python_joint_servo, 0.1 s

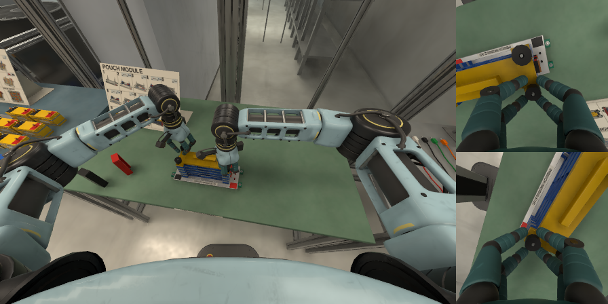R joints 82 18 -92 102 -99 87 -114, 402 6 141, 1 0 -100, 95 31 1, 12, tips 19 -14 131, 19 14 131, -19 14 131, -19 -14 131. L joints 66 42 -70 98 -107 95 118, 490 178 140, 0 0 -100, 41 91 0, 12, tips 19 14 131, 19 -14 131, -19 -14 131, -19 14 131. Torso joints 782. Base. Head 0 54. Camera 127 1 622, 58 0 -82, 0 -100 0
right.servo_j([1.430, 0.313, -1.604, 1.773, -1.727, 1.519, -1.991])
right.gripper.move(0.012)
right.move_thumb(0.019, -0.014, 0.131)
right.move_index(0.019, 0.014, 0.131)
right.move_middle(-0.019, 0.014, 0.131)
right.move_ring(-0.019, -0.014, 0.131)
left.servo_j([1.152, 0.732, -1.218, 1.706, -1.871, 1.666, 2.056])
left.gripper.move(0.012)
left.move_thumb(0.019, 0.014, 0.131)
left.move_index(0.019, -0.014, 0.131)
left.move_middle(-0.019, -0.014, 0.131)
left.move_ring(-0.019, 0.014, 0.131)
torso.move(0.782)
base.move(0.000, 0.000, 0.000)
head.move(0.002, 0.950)

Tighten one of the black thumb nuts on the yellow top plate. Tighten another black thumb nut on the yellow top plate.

right.servo_j([1.454, 0.315, -1.629, 1.772, -1.704, 1.494, -2.656])
right.gripper.move(0.002)
right.move_thumb(0.019, -0.009, 0.131)
right.move_index(0.019, 0.009, 0.131)
right.move_middle(-0.019, 0.009, 0.131)
right.move_ring(-0.019, -0.009, 0.131)
left.servo_j([1.113, 0.718, -1.163, 1.701, -1.903, 1.697, 2.706])
left.gripper.move(0.002)
left.move_thumb(0.019, 0.009, 0.131)
left.move_index(0.019, -0.009, 0.131)
left.move_middle(-0.019, -0.009, 0.131)
left.move_ring(-0.019, 0.009, 0.131)
